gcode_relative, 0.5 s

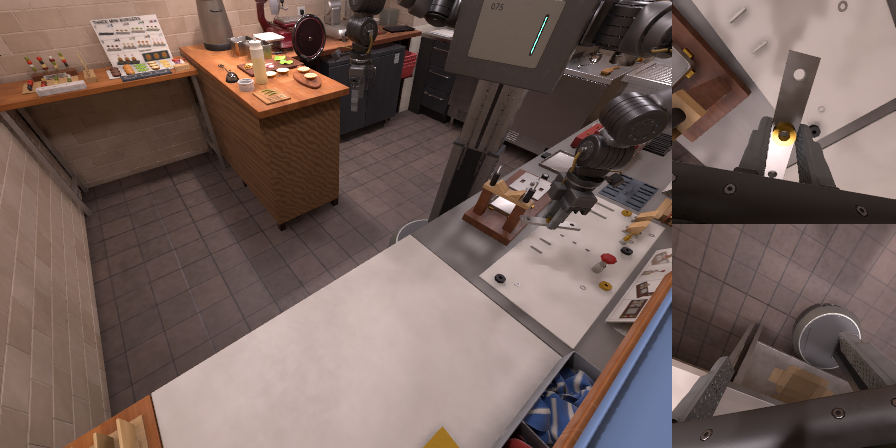R 431 -350 1186, 0 0 -100, -91 -42 0, 110. L 481 335 1050, 1 0 -100, 89 45 1, 25. Base. Camera 1270 210 1580, -56 -43 -71, -62 79 0

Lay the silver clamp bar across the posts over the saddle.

T2 G91 G1 X-58.7 Y-96.4 Z62.6 A0.1 B-0.1 C-28.5 S0.1
